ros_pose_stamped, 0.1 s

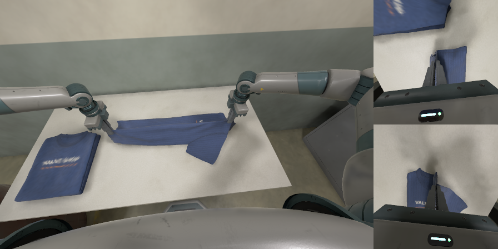R 564 -282 940, 3 0 -100, -100 -3 -3, 4. L 548 355 938, 2 0 -100, 100 3 2, 5. Base. Head -5 55. Camera 128 -6 1559, 57 -5 -82, -9 -100 0
right_pose: {position: {x: 0.5640, y: -0.2825, z: 0.9399}, orientation: {x: -0.716, y: 0.698, z: -0.008, w: 0.010}}
right_gripper: {position: 0.0035}
left_pose: {position: {x: 0.5476, y: 0.3546, z: 0.9385}, orientation: {x: 0.697, y: 0.717, z: 0.008, w: 0.008}}
left_gripper: {position: 0.0051}
base: {forward: 0.0000, left: 0.0000, turn_left: 0.000}
head: {pan: -0.089, tilt: 0.960}

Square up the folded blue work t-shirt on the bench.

right_pose: {position: {x: 0.5942, y: -0.2819, z: 0.9719}, orientation: {x: -0.716, y: 0.698, z: -0.013, w: 0.013}}
right_gripper: {position: 0.0034}
left_pose: {position: {x: 0.5789, y: 0.3561, z: 0.9704}, orientation: {x: 0.698, y: 0.716, z: 0.017, w: 0.012}}
left_gripper: {position: 0.0035}
head: {pan: -0.091, tilt: 0.959}
